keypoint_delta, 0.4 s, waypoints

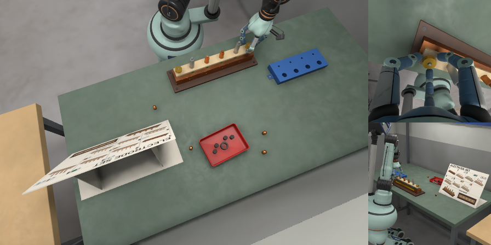R 272 671 571, -10 99 -3, -96 -10 -26, 38, tips 0 -27 147, 23 13 147, -25 14 147. Base. Camera 760, -2 95 30, 100 2 0

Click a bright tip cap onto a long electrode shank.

R500481499495499499503500501t500500500i500500500m501500500 B500500500
